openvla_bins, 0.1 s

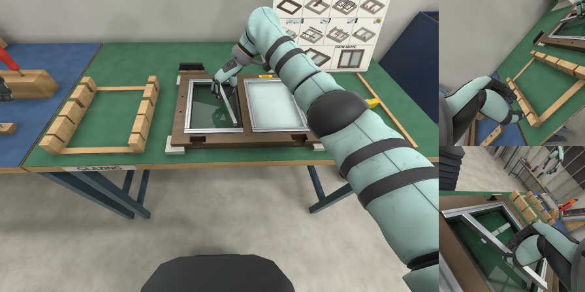R 16 -155 560, 2 59 81, -97 22 -14, 7, tips 12 29 104, 17 48 105, 3 49 105. L -412 -80 325, -1 56 83, 3 83 -56, 24, tips 13 -21 105, 17 -58 105, 3 -58 105. Base. Camera 431, 1 -56 -83

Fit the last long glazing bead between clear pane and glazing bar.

128 130 131 127 131 129 0 128 128 128 128 128 128 128 128 128 128 128 128 128 128 128 76 128 128 128 128 128 128 128 128 128 128 128 128
